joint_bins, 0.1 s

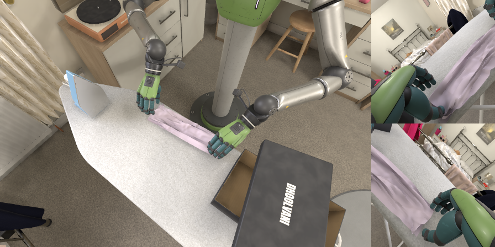R joints 52 40 -65 103 28 -62 50, 603 -125 917, 16 3 -99, 96 23 16, 48, tips 15 16 124, 21 78 125, 4 78 125, -13 79 122, -28 80 109. L joints 32 41 -41 99 34 -40 20, 627 173 907, 34 -16 -93, -84 38 -38, 50, tips 15 -14 125, 21 -79 125, 4 -79 125, -13 -79 122, -28 -82 109. Camera 900 217 1588, -39 -25 -89, -51 86 -2

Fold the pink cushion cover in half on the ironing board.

128 128 128 128 128 128 128 127 128 128 128 128 128 128 128 128 128 128 128 128 128 128 128 128 128 128 128 128 128 128 136 128 128 128 128 128 128 128 128 128 128 128 128 128 128 128
